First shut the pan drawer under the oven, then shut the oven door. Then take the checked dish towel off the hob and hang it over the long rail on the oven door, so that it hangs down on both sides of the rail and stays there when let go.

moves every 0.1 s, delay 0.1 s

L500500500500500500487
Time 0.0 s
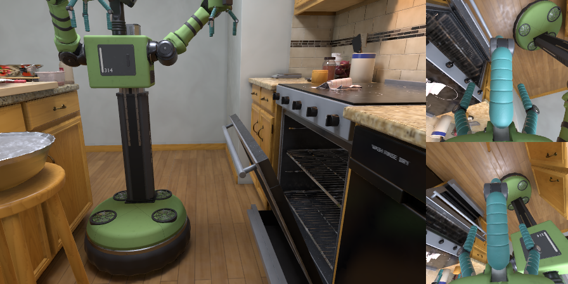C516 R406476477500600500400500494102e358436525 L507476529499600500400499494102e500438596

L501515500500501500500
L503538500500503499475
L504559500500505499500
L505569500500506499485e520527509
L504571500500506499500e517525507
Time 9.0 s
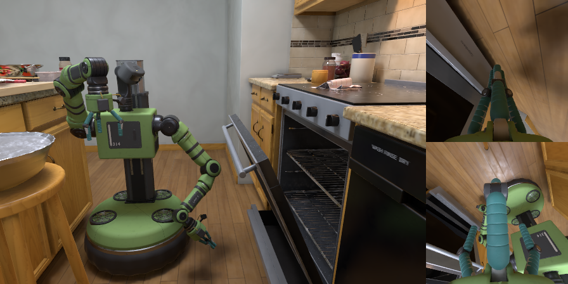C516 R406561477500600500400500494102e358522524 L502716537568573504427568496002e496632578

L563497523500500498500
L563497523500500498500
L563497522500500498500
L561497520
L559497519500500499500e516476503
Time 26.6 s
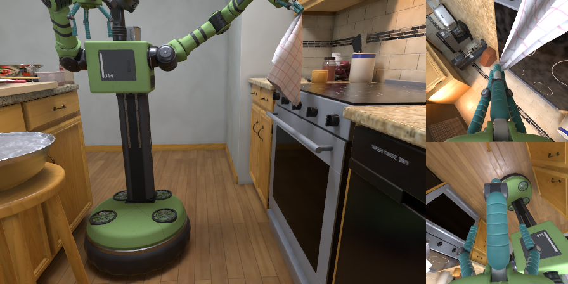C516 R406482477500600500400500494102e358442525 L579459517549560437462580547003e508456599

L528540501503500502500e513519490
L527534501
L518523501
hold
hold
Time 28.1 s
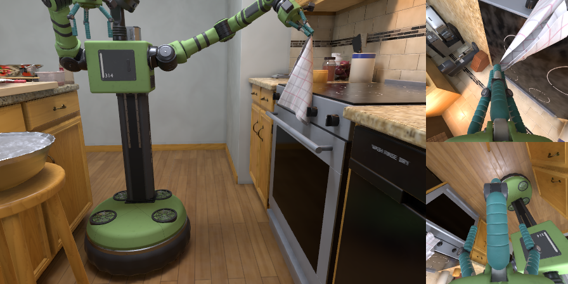C516 R406482477500600500400500494102e358442525 L589476518547564439460577550003e514464597

hold
hold
hold
hold
hold
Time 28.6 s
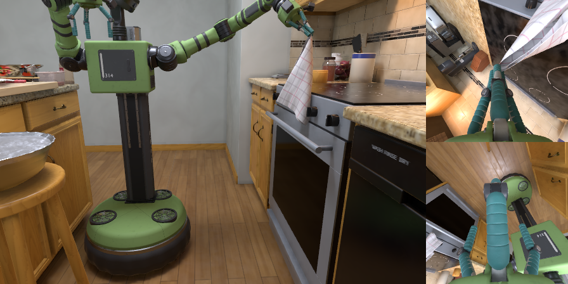C516 R406482477500600500400500494102e358442525 L589476518547564439460577550003e514464597

hold
hold
hold
hold
hold
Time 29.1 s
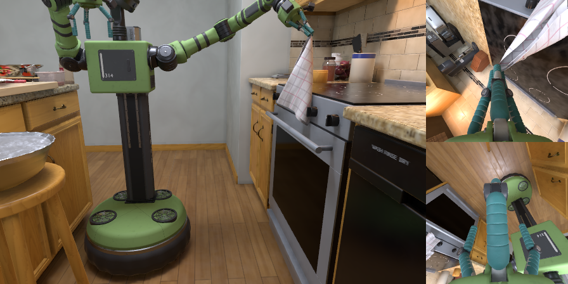C516 R406482477500600500400500494102e358442525 L589476518547564439460577550003e514464597

hold
hold
hold
hold
hold
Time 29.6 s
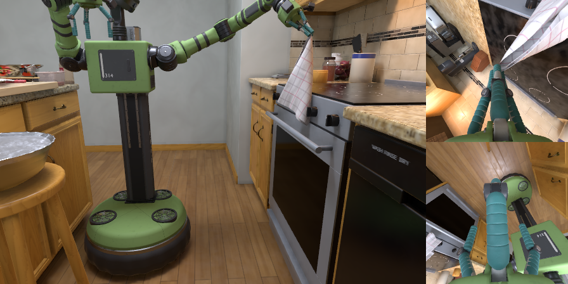C516 R406482477500600500400500494102e358442525 L589476518547564439460577550003e514464597

hold
hold
hold
hold
hold
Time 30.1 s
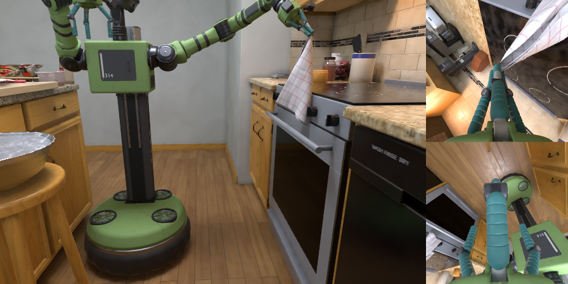C516 R406482477500600500400500494102e358442525 L589476518547564439460577550003e514464597

hold
hold
hold
hold
hold
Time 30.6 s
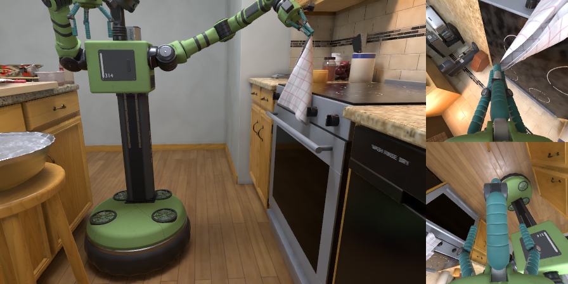C516 R406482477500600500400500494102e358442525 L589476518547564439460577550003e514464597

hold
hold
hold
hold
L506511500
L512522500
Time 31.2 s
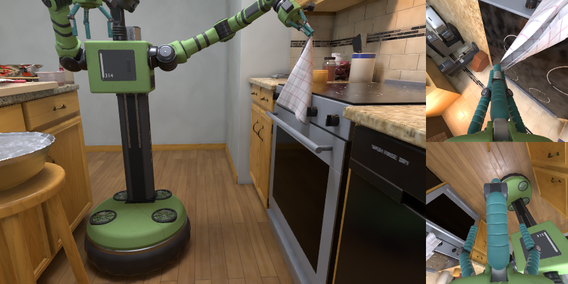C516 R406482477500600500400500494102e358442525 L589476518547564439460577550003e514464597

L515534500501499501500
L513540500501497500500
L506544500501494500500e500507510
L499548499500492500500e497502514
L495550500500491500500e495497513
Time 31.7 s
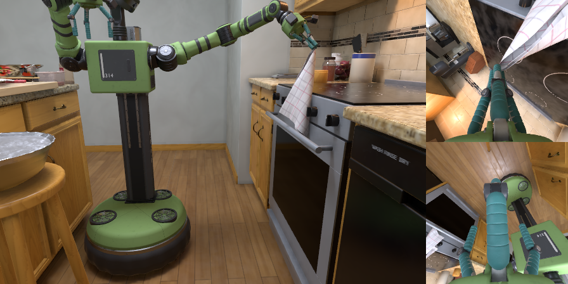C516 R406482477500600500400500494102e358442525 L594489518549565441459576550003e516470597

L493553500500491500500e496495509
L491553500500491500500e495491505
L487553499500490501500
L479550498500489501500
L471549498500487501500
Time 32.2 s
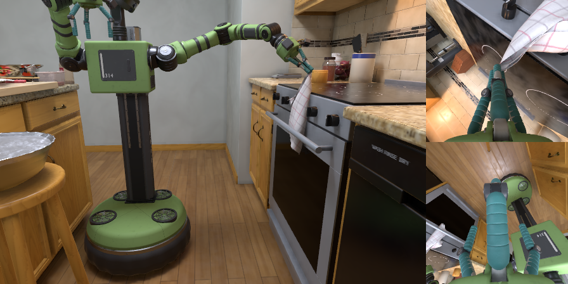C516 R406482477500600500400500494102e358442525 L591511518557564449452577543003e514467601

L466548498500486501500e499493492
L465547498500486501500e506510495
L464545497499487500500
L464543497499487499500
L460539497499488499500
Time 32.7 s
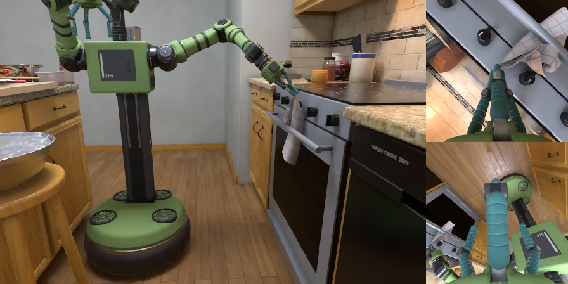C516 R406482477500600500400500494102e358442525 L578531517565565461444576534003e514466598

L458537497499488498500
L457536497499489498500
L458539497499490498500
L464543498498491497500
L471548498498491497500
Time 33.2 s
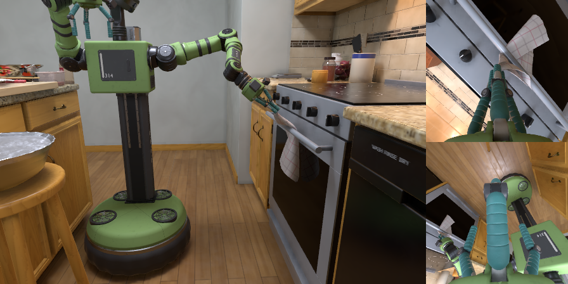C516 R406482477500600500400500494102e358442525 L560548516573563472442578523003e519477593

L480553499498491496500
L488555499499492495500
L497552500499494495500
L503547500499495495500
L509541501498496496500
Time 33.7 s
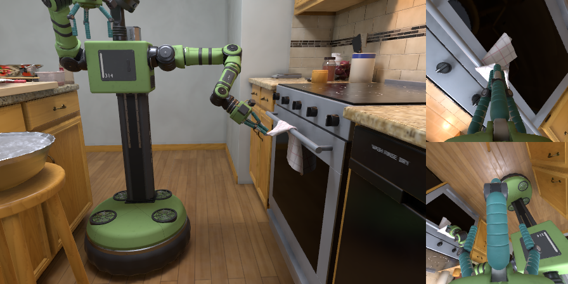C516 R406482477500600500400500494102e358442525 L552569515579557479445582515003e522496582

L512537501499497496500
L516535501499498496500
L516532500499498496500
L511523501
L505512501
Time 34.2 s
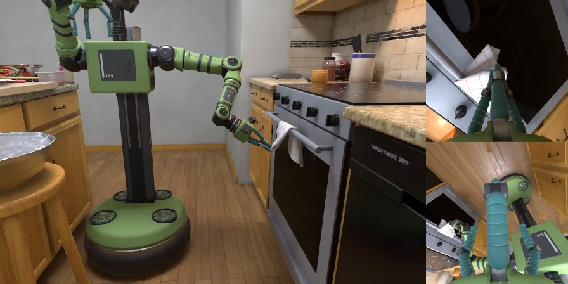C516 R406482477500600500400500494102e358442525 L557585515584552482450586511003e521509576

hold
hold
hold
hold
hold
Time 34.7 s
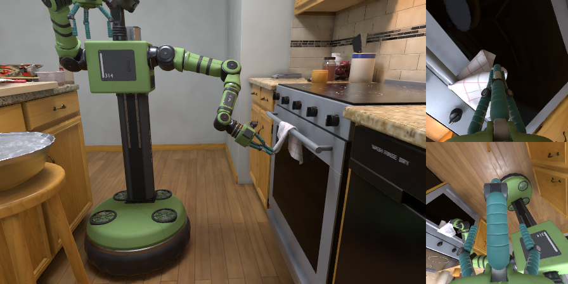C516 R406482477500600500400500494102e358442525 L558589516584551482450586510003e521511575

hold
hold
L500500500500500500540
L500500500500500500540
L500500500500500500540
L500500500500500500540
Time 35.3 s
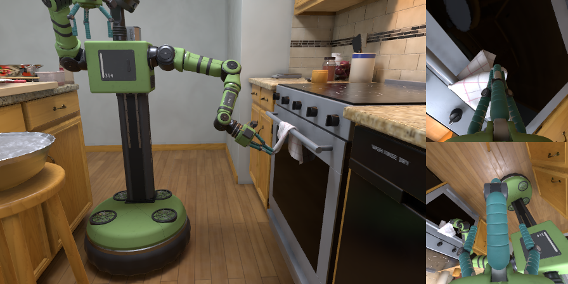C516 R406482477500600500400500494102e358442525 L558588516584551482450586510003e521511575

L500500500500500500540
L500500500500500500540
L500500500500500500531
hold
hold
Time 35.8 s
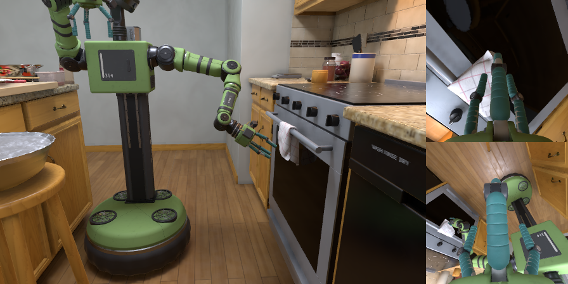C516 R406482477500600500400500494102e358442525 L558588516584551482450586510045e521511575

hold
L500500500500500500509
L492499499
L479497499500500500509
L466495498
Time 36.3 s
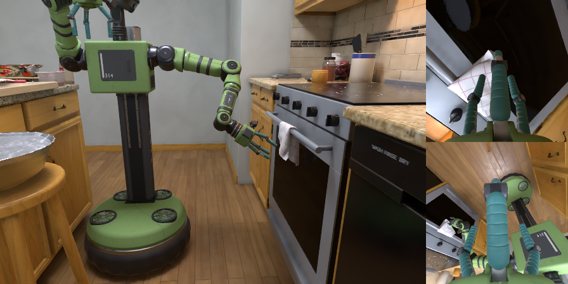C516 R406482477500600500400500494102e358442525 L557588516584551482450586510057e521511575

L459494498500500500509
L458494498
L459494498
L468496498
L481498499
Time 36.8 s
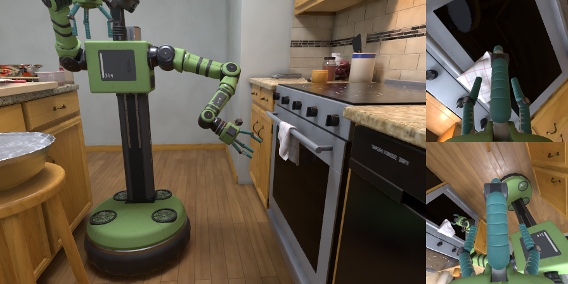C516 R406482477500600500400500494102e358442525 L540586515584551482450586510071e520514574

hold
hold
L500500500
hold
hold
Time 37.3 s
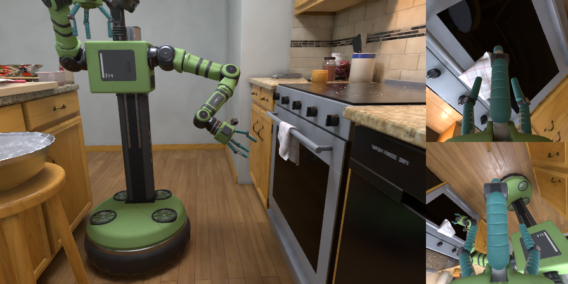C516 R406482477500600500400500494102e358442525 L537586514584551482450586510071e519516573

hold
hold
hold
hold
hold
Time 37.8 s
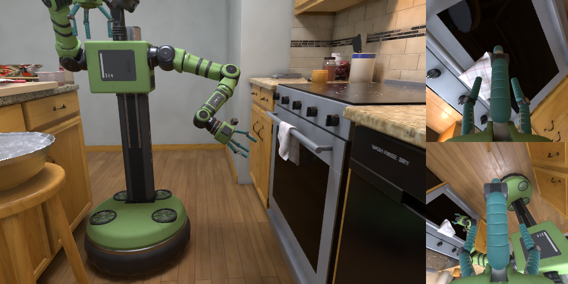C516 R406482477500600500400500494102e358442525 L537585514584551482450586510071e519516573

done
